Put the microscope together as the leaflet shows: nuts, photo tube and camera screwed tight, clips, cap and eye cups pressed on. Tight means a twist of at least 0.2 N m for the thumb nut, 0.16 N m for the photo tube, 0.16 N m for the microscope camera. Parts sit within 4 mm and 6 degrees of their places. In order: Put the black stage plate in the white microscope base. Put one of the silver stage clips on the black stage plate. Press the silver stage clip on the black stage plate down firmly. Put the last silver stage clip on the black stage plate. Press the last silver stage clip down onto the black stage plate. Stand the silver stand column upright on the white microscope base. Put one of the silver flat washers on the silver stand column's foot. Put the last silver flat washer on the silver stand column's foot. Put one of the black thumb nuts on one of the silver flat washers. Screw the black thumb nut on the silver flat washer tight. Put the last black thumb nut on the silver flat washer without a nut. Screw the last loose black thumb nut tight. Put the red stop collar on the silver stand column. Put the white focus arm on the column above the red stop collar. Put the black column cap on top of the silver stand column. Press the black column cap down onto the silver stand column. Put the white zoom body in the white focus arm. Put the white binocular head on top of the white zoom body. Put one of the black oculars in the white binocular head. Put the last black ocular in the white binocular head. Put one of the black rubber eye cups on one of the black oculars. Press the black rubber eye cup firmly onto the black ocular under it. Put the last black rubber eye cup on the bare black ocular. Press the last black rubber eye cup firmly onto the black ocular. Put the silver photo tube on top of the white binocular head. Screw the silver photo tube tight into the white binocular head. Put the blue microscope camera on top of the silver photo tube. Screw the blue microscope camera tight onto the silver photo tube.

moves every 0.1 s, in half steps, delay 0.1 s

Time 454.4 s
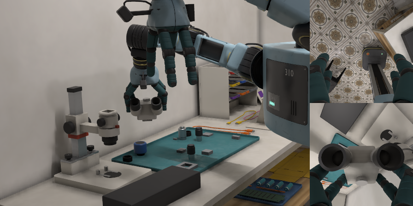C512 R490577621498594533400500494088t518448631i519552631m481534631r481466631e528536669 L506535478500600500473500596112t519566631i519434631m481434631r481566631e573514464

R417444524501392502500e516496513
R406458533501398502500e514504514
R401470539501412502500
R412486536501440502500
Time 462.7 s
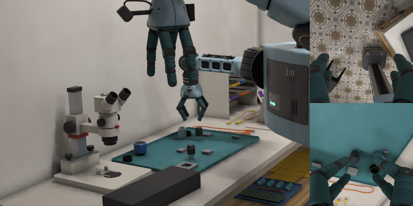C512 R535616730504599513405500530042t518471631i519529631m481529631r481471631e599566685 L506535479500600500473500596112t519566631i519434631m481434631r481566631e573514464

R530528519
hold
hold
hold
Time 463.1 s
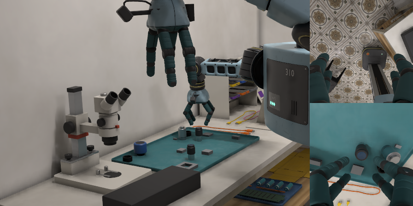C512 R540621734505599513405500530042t518471631i519529631m481529631r481471631e601567684 L506535479500600500473500596112t519566631i519434631m481434631r481566631e573514464

hold
R501520502500498500500
R500538503498498501500
R498548501
R500544500
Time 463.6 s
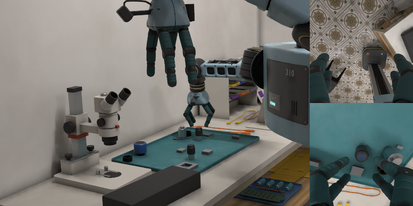C512 R540624734505599513404501529042t518471631i519529631m481529631r481471631e601567684 L506535478500600500473500596112t519566631i519434631m481434631r481566631e573514464

R502528499
R502514499
hold
hold
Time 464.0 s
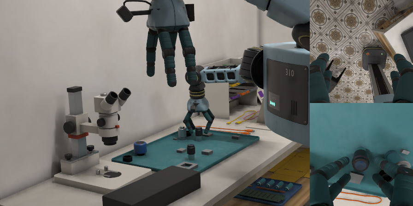C512 R540630734504599512404500529042t518471631i519529631m481529631r481471631e600568684 L506535479500600500473500596112t519566631i519434631m481434631r481566631e573514464

R502498499
hold
Rt500512500i500488500m500488500r500512500
hold
Rt500511500i500489500m500489500r500511500
